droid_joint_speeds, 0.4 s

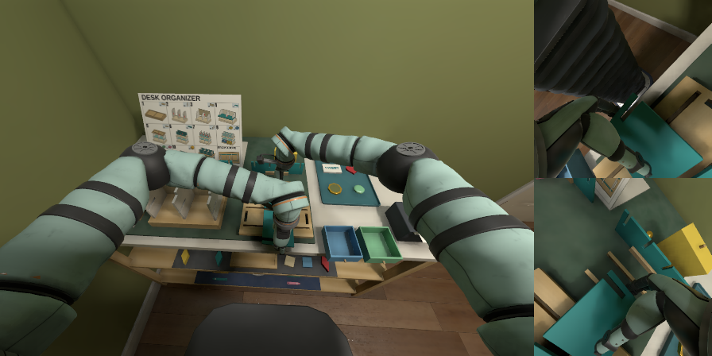R joints 89 23 -90 60 -113 82 -148, 538 -25 865, -54 0 -84, 84 -1 -54, 81, tips 12 -7 104, 18 88 105, 3 85 106. L joints 87 23 -89 101 -123 88 70, 371 -23 863, 54 -1 -84, 84 0 54, 81, tips 12 7 104, 17 -88 105, 4 -85 105. Torso joints 262. Base. Camera 132 3 1386, 66 3 -75, 4 -100 0

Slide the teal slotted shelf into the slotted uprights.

[0.05, 0.15, 0.01, 0.23, -0.03, 0.06, 0.27, 0.05, 0.000, 0.000, 0.000, -0.002, -0.005, 0.000, 0.000, 0.000, 0.000, 0.08, 0.09, 0.00, 0.16, 0.05, 0.02, -0.16, 0.05, 0.000, 0.000, 0.000, 0.000, 0.004, -0.001, 0.000, 0.000, 0.000, 0.000, 0.000, 0.000, 0.000]
